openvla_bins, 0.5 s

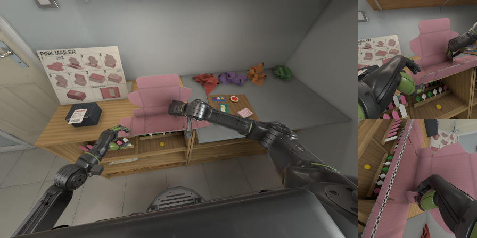R -6 -36 665, 15 0 99, -97 -20 14, 0, tips 13 44 121, 20 57 124, 2 54 122, -10 43 56, -22 42 51. L -239 82 549, 51 2 86, 11 99 -9, 37, tips 15 -21 124, 24 -73 125, 6 -72 125, -10 -40 66, -21 -39 60. Base. Head -8 52. Camera 542, 0 -62 -79

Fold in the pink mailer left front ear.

128 128 128 128 128 128 0 128 128 128 128 128 128 128 128 128 128 128 128 128 128 128 129 126 129 128 129 127 98 128 128 128 128 128 128 128 128 128 128 128 128 128 128 128 128 128 128 128 128
